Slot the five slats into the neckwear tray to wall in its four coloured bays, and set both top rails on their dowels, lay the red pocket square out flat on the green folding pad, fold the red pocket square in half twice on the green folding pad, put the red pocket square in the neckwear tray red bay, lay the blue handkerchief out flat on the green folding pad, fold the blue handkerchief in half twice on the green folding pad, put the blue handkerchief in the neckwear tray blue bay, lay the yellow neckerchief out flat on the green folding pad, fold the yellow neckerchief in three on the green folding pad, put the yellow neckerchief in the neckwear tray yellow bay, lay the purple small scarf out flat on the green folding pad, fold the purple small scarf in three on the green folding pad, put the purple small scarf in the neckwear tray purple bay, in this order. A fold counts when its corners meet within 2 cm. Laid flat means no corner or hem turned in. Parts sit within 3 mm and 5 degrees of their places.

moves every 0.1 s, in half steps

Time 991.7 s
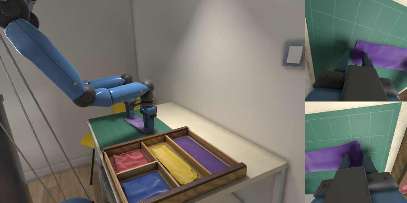C518 R486621502498600503549503413042e425555450 L456621552501600497549497413042e379560530

R499512499501500501500 L500510497497500497507
hold
hold
hold
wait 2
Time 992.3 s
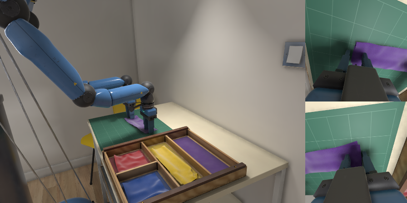C518 R486624502498600504549505413039e425555450 L456623552503600495549495413039e379560530

R500500500 L500502500
R500502500 L500504500
R500504500 L500504500
R500506500 L500504500
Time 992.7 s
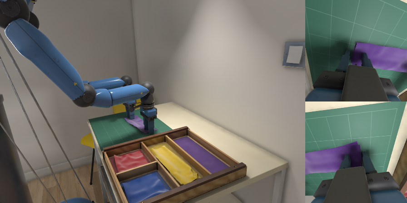C518 R486624502498600504549505413039e426555450 L456624552503600495549495413039e379560530

R500506500 L500504500
R500506500 L500504500
L500506500
hold
hold
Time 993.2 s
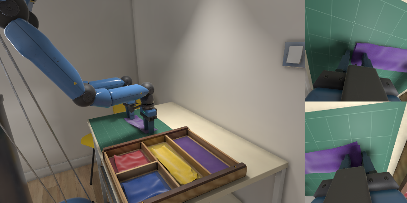C518 R486624502498600504549504413039e426555450 L456624552503600496549495413039e379560530

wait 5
L500506500500502500500
R500506500500500500500 L499504501501502501500
R500506500499500499500 L499506501501500501500
hold
